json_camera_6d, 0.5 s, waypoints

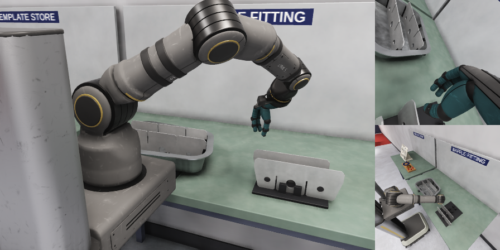R 216 15 911, 0 93 36, -28 -35 90, 24, tips 13 21 104, 20 58 105, 5 57 105. Base. Camera 483, 0 -94 -34
{"arm": {"position": [0.216, 0.015, 0.911], "rotation": [-0.961, 0.096, -0.259, -0.276, -0.349, 0.895], "gripper": 0.024, "thumb": [0.013, 0.021, 0.104], "index": [0.020, 0.058, 0.105], "middle": [0.005, 0.057, 0.105]}, "base": [0.000, 0.000, 0.000]}

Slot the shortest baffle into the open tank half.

{"arm": {"position": [0.294, 0.045, 0.888], "rotation": [-0.947, -0.104, 0.305, 0.323, -0.325, 0.889], "gripper": 0.023, "thumb": [0.013, 0.021, 0.104], "index": [0.020, 0.058, 0.105], "middle": [0.005, 0.057, 0.105]}, "base": [0.000, 0.000, 0.000]}
